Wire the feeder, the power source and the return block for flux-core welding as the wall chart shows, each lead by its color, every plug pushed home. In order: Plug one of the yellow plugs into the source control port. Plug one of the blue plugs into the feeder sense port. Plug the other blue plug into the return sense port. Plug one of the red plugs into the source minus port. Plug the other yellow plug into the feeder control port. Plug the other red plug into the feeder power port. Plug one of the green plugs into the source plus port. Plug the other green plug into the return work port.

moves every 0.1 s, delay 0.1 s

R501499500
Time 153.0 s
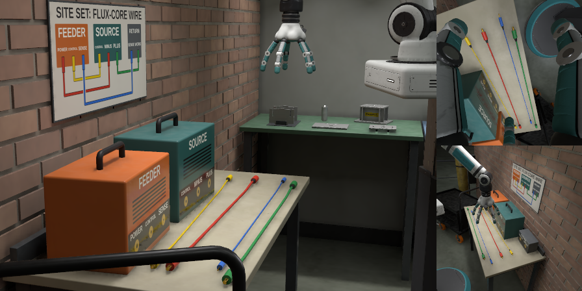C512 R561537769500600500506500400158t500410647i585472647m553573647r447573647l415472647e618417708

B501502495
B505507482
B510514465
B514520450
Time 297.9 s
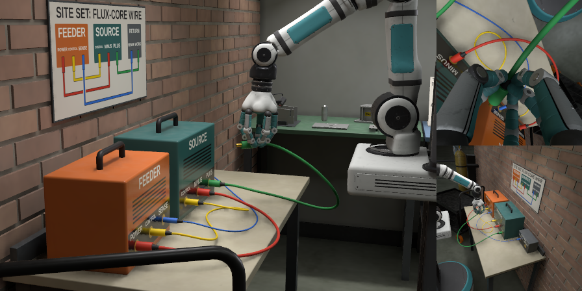C512 R529585687492600498480497402008t500484646i513500644m503504640r497514645l484486642e622474674

R511503556501519501500
R512505556501518501500
R512506556501517501500
R511507556501515501500
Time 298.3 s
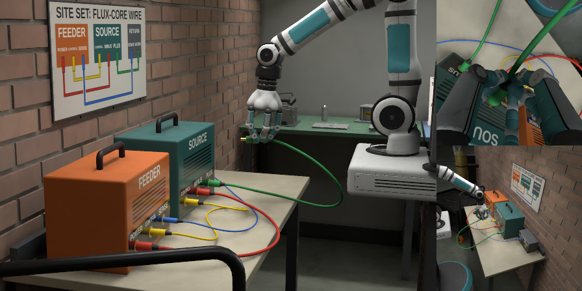C512 R534586710490599501454496411008t500484646i513500644m503504640r497514645l484486642e621474675

R510507556501513501500
R509508556501512501500
R507510556501510501500
R505512556501506501500
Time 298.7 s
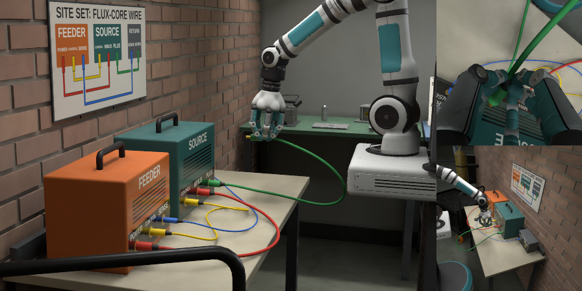C512 R538590734489599503437495423008t500484646i513500644m503504640r497514645l484486642e615474681

R503513556
R500515555
R496518553
R490522550
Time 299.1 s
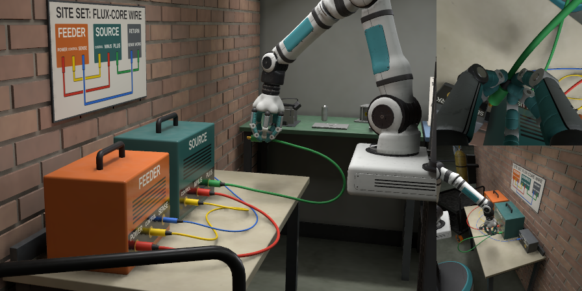C512 R539595758488599503433494426008t500484646i513500644m503504640r497514645l484486642e605478694

R484525547
R476528541
R471531536
R466531532
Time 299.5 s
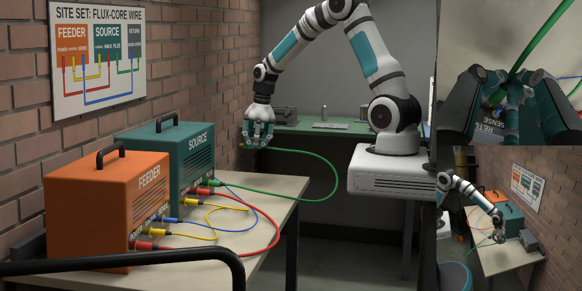C512 R534605776488599503433494426008t500484646i513500644m503504640r497514645l484486642e593487711

R463530528
R458527523
R455524518
R457519512
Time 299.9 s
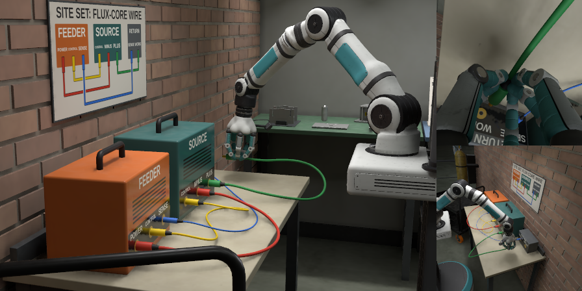C512 R517619791489599503433495426008t500484646i513500644m503504640r497514645l484486642e580503724

R463515509
R474508505
R486504503
R494500501
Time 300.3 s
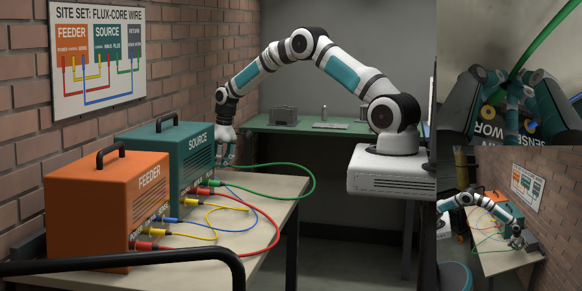C512 R501627795489599503433495426008t500484646i513500644m502504640r497514645l484486642e571516729

hold
hold
hold
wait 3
R500499499
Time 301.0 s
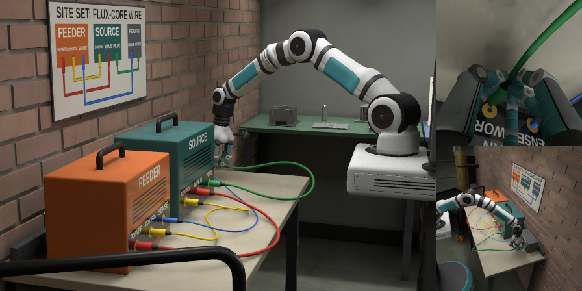C512 R499627796488599504433495426008t500484646i513500644m502504640r496514645l484486642e570517729

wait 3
R500498499
R498498499501499501500
R496499499501499502500
R495499498
R495499499501500502500
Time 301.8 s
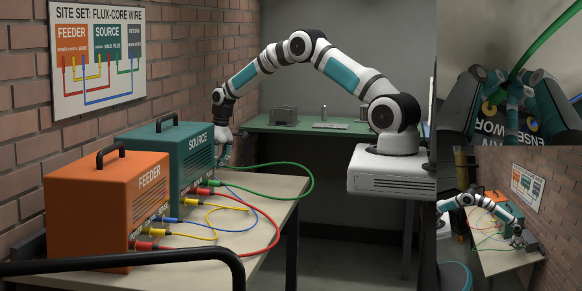C512 R498627796487599504433494426008t500484646i513500644m502504640r496514645l484486642e570517729

R495499500
R496500500
R496500500
R497500500
